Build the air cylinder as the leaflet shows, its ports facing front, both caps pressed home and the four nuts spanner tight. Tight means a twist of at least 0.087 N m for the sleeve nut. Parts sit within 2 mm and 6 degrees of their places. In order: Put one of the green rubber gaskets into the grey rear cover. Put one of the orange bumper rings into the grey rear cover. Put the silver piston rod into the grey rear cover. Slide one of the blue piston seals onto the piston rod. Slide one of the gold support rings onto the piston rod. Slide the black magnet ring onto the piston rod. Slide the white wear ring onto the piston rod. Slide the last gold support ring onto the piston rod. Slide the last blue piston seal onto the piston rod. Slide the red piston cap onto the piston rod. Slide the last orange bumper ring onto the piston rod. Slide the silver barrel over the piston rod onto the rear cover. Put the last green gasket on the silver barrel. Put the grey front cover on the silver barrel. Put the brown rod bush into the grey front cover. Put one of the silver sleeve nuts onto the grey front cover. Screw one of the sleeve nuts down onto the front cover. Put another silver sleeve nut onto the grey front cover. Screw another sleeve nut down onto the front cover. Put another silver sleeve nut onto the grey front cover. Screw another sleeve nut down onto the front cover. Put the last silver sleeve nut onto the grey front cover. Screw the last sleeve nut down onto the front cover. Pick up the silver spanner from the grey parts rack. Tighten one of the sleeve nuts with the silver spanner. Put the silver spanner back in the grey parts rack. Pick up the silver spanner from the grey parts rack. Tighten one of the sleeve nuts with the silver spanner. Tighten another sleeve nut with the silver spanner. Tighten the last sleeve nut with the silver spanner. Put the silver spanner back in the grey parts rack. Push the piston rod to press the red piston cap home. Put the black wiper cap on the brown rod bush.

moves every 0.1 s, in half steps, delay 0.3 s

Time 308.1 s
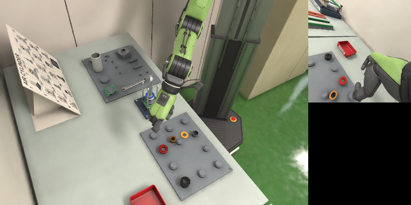C551 R513685367501600500445500416027t516518607i516576608m506543574r490541566e541645459

hold
hold
Rt501500501i500501501m500500501
R501500499t502495508i500507510m499501512
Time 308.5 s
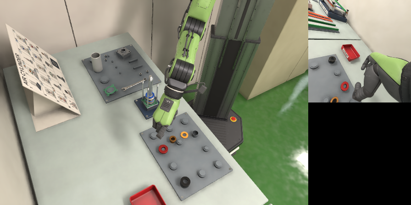C551 R515685364500600500449500414027t516518607i516576608m506543574r490541566e541644457

Rt502486515i501518516m498513534
Rt499476515i505524513m499544547
Rt499477508i507517506m501557536
Rt500486501i506507501m502545515
Rt499494498i503504499m501524501
